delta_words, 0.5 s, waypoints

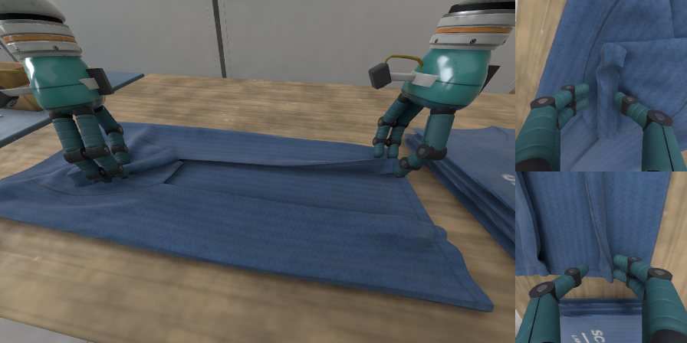R 225 184 215, -2 99 -13, 16 13 98, 35, tips 0 -27 146, 12 26 147, -12 25 147. L -230 191 208, 9 97 -22, -34 24 91, 34, tips 0 26 146, 12 -25 147, -12 -25 147. Base. Head 22 45. Camera 225, 0 71 71, 100 0 0

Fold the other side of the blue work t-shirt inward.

R left 3 down 4 near 23 tipaway 0 close 1t500500500i500500500m500501500 L right 10 down 2 near 27 tipaway 0 open 1t500500500i500500500m500499500 B500500500
